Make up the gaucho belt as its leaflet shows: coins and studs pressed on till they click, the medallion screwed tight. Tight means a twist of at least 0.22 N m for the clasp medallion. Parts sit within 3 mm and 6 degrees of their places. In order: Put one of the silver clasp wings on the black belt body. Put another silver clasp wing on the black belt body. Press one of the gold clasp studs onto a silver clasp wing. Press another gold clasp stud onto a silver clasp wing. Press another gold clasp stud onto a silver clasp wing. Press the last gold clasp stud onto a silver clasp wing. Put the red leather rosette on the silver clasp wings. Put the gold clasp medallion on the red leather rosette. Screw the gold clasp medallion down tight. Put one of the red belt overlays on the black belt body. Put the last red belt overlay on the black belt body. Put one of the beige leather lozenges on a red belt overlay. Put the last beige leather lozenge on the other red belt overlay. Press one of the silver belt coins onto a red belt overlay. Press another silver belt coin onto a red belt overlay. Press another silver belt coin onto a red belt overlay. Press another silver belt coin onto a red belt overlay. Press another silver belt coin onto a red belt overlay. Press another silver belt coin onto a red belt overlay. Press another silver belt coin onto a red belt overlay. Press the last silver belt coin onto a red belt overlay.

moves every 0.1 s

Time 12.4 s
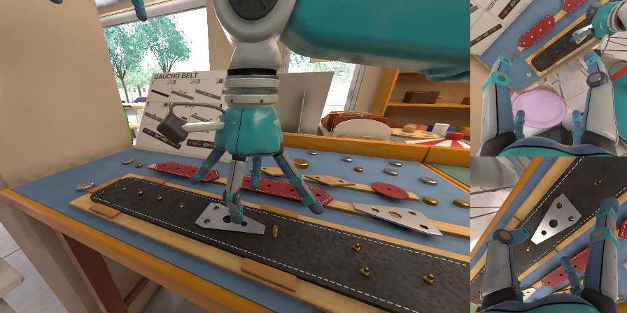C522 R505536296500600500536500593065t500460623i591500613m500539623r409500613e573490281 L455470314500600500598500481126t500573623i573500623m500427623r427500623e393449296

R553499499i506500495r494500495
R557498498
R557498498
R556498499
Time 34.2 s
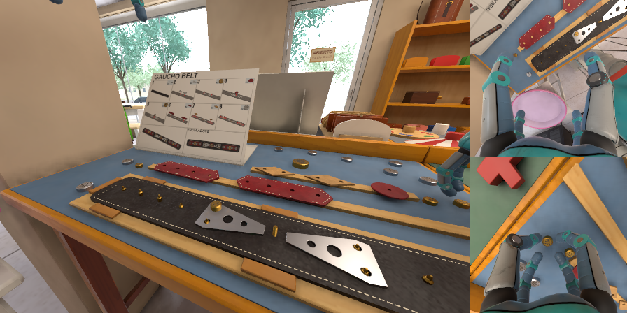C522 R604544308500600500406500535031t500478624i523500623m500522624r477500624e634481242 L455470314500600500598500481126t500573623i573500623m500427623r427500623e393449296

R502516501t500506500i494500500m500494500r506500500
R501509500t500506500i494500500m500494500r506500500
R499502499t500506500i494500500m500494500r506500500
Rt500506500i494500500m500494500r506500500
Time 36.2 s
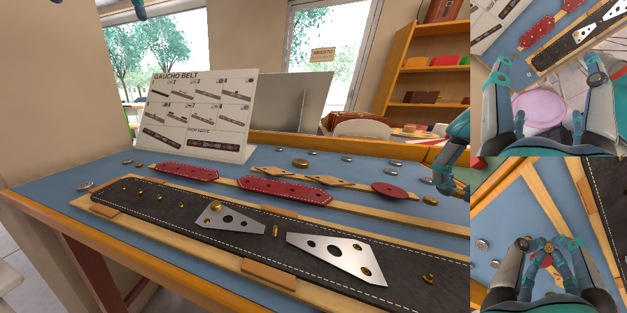C522 R585535300500600500401500515015t500487624i514500623m500515624r486500624e632478245 L455470314500600500598500481126t500573623i573500623m500427623r427500623e393449296

R450500475500484500500
R450500476500484501500
R449499476500483501500e481505524
R448498475499483500500e477504528
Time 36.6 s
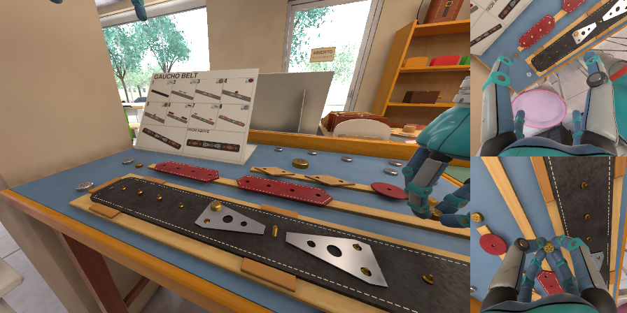C522 R560536288500600501401500487015t500487624i514500623m500515624r486500624e626481253 L455470314500600500598500481126t500573623i573500623m500427623r427500623e393449296

R448497476499484500500
R450497478500485500500
R455498478500485500500
R462499480500487500500
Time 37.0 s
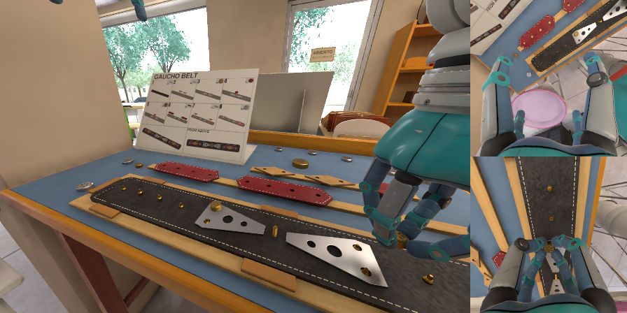C522 R540535278500600500406501465015t500487624i514500623m500515624r486500624e613483266 L455470314500600500598500481126t500573623i573500623m500427623r427500623e393449296

R474505486500492501500
R485509493500495501500
R493510498
R498507500
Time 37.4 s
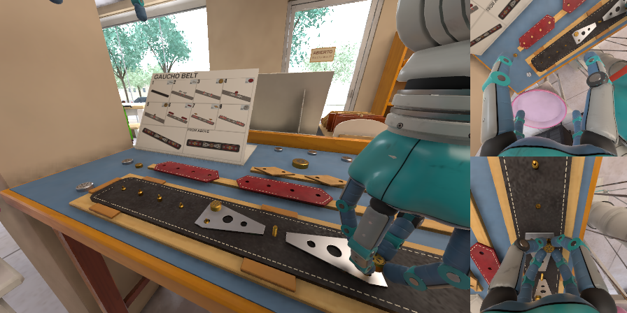C522 R534540276500600500409500459015t500487624i514500623m500515624r486500624e607487270 L455470314500600500598500481126t500573623i573500623m500427623r427500623e393449296

R499504500
R499502499
hold
hold
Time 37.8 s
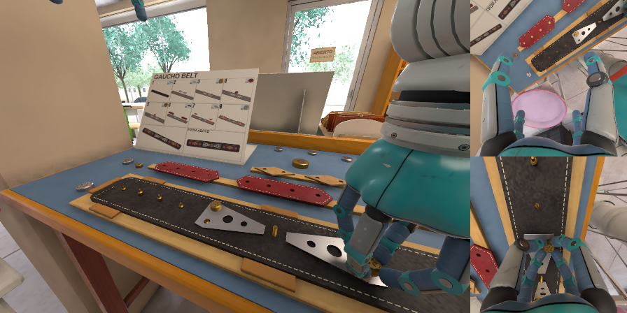C522 R534541276500600500409500459015t500487624i514500623m500515624r486500624e606488270 L455470314500600500598500481126t500573623i573500623m500427623r427500623e393449296

hold
R501499499
R501500500
R500501500
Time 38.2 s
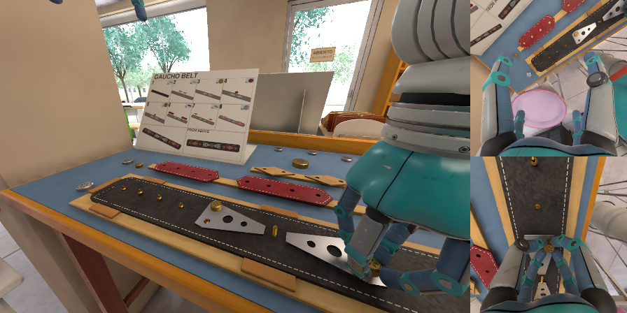C522 R534541276500600500409500459015t500487624i514500623m500515624r486500624e607488270 L455470314500600500598500481126t500573623i573500623m500427623r427500623e393449296

R500503499500500499500
R499504499
R499503499
R500501499
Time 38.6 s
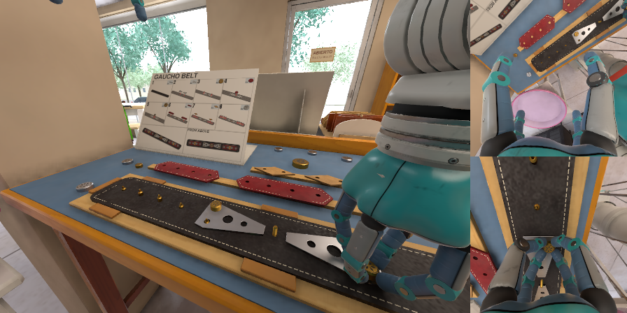C522 R534543276500600500409501459015t500487624i514500623m500515624r486500623e606489270 L455470314500600500598500481126t500573623i573500623m500427623r427500623e393449296

R500501499
hold
hold
R500493499t500502499i498500499m500498499r502500499
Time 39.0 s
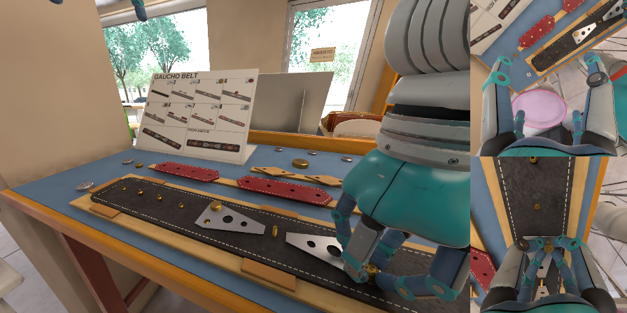C522 R534543276500600500409500459015t500487624i514500623m500515624r486500624e606489270 L455470314500600500598500481126t500573623i573500623m500427623r427500623e393449296

R500485499t500499500i499500500m500499500r501500500
R501479500t500498500i502500500m500501500r499500500
R504479501t500492500i508500500m500507500r493500500
R512486507t500487500i513500500m500513500r487500500
